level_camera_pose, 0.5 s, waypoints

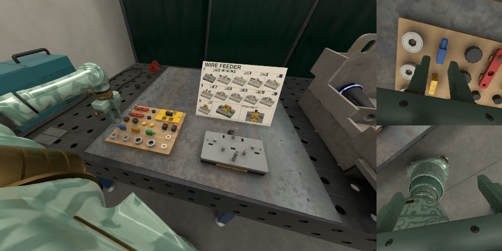R 306 162 16, 0 100 0, 82 0 -57, 110. L -344 397 456, -1 100 0, 24 0 97, 28. Base. Head 35 44. Camera 495, 0 70 72, 100 0 0
R577541254500600500582500443110 L414599364499600500524500597028 B500500500 E500500

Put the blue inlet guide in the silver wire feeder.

L415612365499600500523500597028
